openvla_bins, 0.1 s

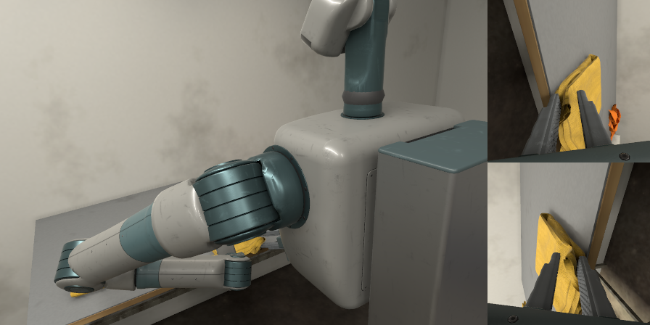R 63 258 1123, -58 22 78, 28 96 -6, 26. L -66 292 1060, -19 12 98, -28 -96 6, 25. Base. Camera 665, -8 -94 -34

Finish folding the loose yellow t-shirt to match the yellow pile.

129 128 126 130 128 128 72 128 128 126 130 128 128 71 128 128 128
